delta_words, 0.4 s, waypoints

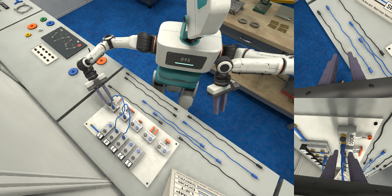R -233 819 440, 47 70 -53, 75 1 66, 28. L 383 710 326, 20 88 -44, -91 0 -40, 28. Base. Camera 1767, 0 87 49, 100 0 0

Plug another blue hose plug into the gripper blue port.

R left 3 up 51 away 22 tipaway 0 L right 0 B500500500
